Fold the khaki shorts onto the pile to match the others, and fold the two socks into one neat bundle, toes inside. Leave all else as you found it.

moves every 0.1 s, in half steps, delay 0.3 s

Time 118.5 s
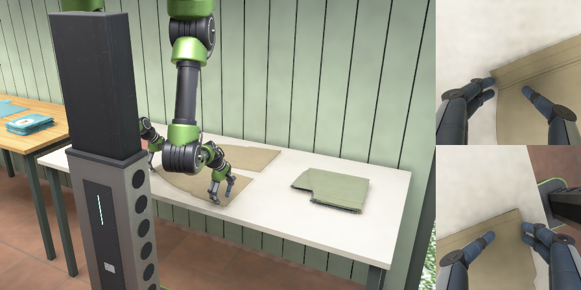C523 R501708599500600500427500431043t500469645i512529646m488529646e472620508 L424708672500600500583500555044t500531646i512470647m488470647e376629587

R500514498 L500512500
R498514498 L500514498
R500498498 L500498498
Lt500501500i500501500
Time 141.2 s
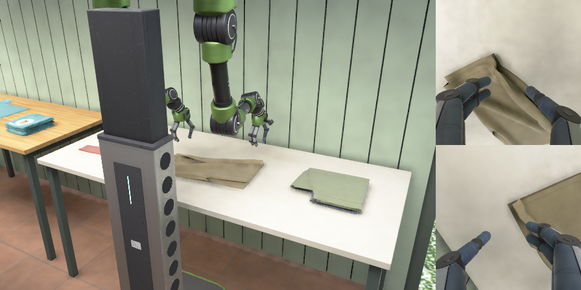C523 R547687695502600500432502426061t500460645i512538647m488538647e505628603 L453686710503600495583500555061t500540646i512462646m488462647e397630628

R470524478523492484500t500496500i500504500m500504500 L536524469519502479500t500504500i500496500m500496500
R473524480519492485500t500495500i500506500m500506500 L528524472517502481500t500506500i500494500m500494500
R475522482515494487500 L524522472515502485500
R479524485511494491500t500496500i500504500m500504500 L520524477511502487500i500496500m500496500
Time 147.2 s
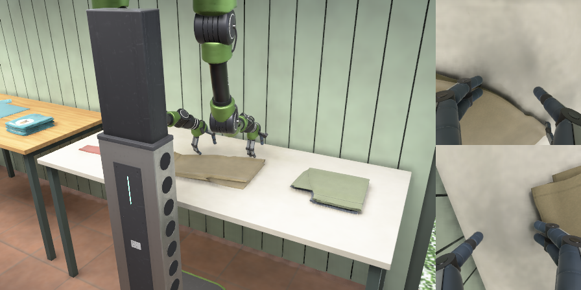C523 R547704714520594527445534424085t500448646i512550647m488550647e504627607 L481704721529594517582466547085t500551646i512449647m488449647e401630637

R495452508 L510454505
R494452506 L508452503
R496464504 L504464502
L502480500
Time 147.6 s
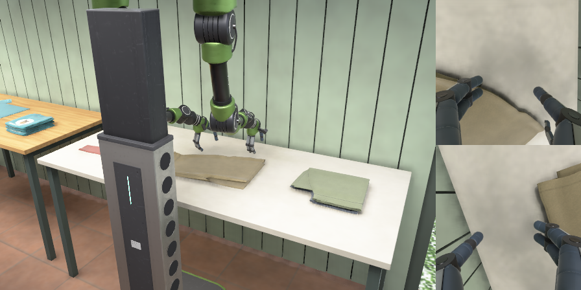C523 R547699716520594527445534424085t500448646i512550647m488550647e504627608 L484698722529594517582466547085t500551646i512449647m488449647e402630638

hold
hold
hold
hold
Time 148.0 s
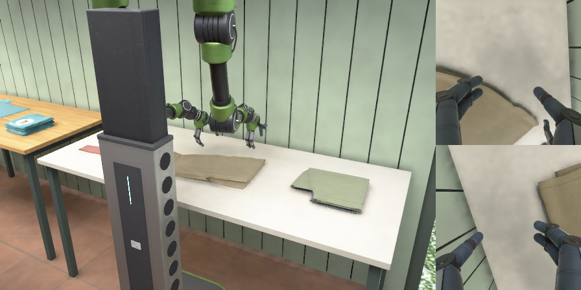C523 R547694717520594527445534424085t500448646i512550647m488550647e504627607 L485693723529594517582466547085t500551646i512449647m488449647e402630638

hold
R499494488504514504500t500501500m500499500 L492496497506510504500t500499500i500502500m500501500
R499488480507526510500t500501500m500499500 L486494495511522509500t500494500i500505500m500505500
R500484472509536513500t500505500i500496500m500496500 L481492491515530513500t500498500i500502500m500502500
R500484468509538513500t500503500i500497500m500497500 L481490491515532515500t500492499i500507500m500507500
R502484468509538513500t500506500i500495500m500495500 L483490491515532515500t500501500i500500501m500501500
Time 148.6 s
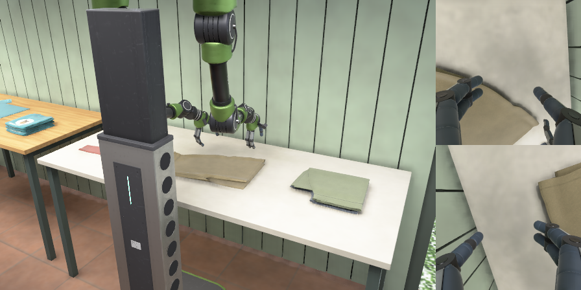C523 R547694717520594527444534424085t500448646i512550647m488550647e504627607 L485693723529594517582466546085t500551646i512450647m488449647e402630637

R500486466509538513500t500501500i500499500m500499500 L483490493513532515500t500500499i500501500
R500486468509538513500 L483490493513532515500t500502500i500499500
R498486468509540513500t500499500i500499500m500499500 L482490495513534515500m500500499
R498486470509540513500 L481492493513534515500m500501500
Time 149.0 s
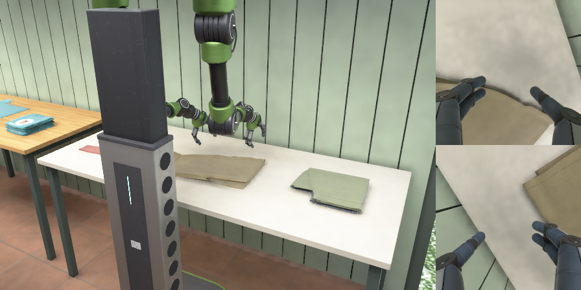C523 R547691712519594528425532442077t500453646i512547647m488547647e502628603 L481691722525595521592470526073t500545646i512455647m488455647e401630636

R498488468507538514500t500501500m500499500 L483492493513534513500t500499500
R498488470507538514500 L483492493511532513500i500501500
R498490468507538514500 L485492493511532513500i500500499m500501500
R498492470507540514500t500504500i500496500m500496500 L486494495511534515500t500496500i500503500m500504500
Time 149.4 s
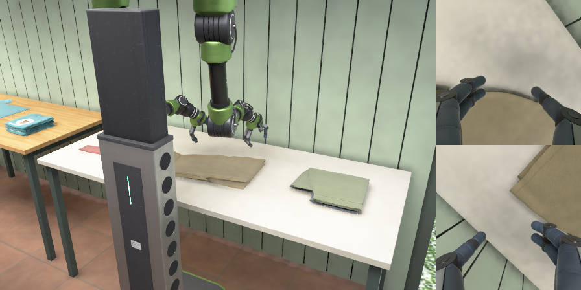C523 R547689706517594530411528463075t500453646i512546647m488546647e501629600 L478690721520595524597478504076t500547645i512454647m488454646e401630636

R498492468507538514500t500501500i500499500m500499500 L488494495511534513500t500499500i500501500m500501500
R496494470507538514500 L490494495511534513500
R494496470507538514500 L490494495509534513500
R492496472507540512500 L492496495509536513500
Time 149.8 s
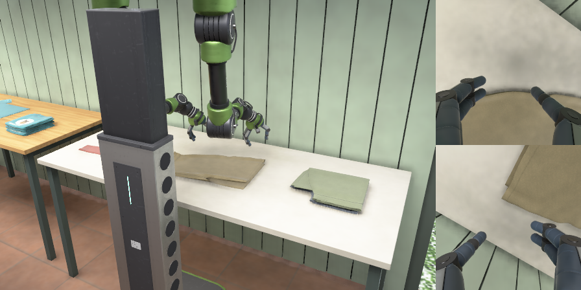C523 R546687701517594530403521487073t500455646i512545647m488545647e501629598 L475689720518594527598486483073t500546645i512455646m488456647e401630636

R492496472507540512500 L492496495509536511500
R492496470507540512500 L494498494509536511500
R490496469509538511500 L494498494509534509500
R490496469511538511500 L496500494511534509500
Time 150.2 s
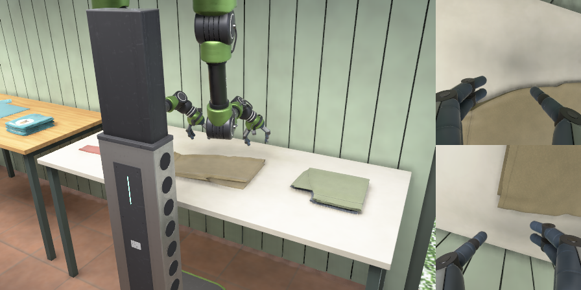C523 R546686696516594531401513511072t500455646i512544647m488544647e500629597 L474688720516594530592496462072t500545645i512456647m488456647e401630637

R490496469511538511500 L496500494511536509500
R492498468511538511500 L496500494511536509500
R492498468513538511500 L496500496511536509500
R492498470513538511500 L496500498513534507500
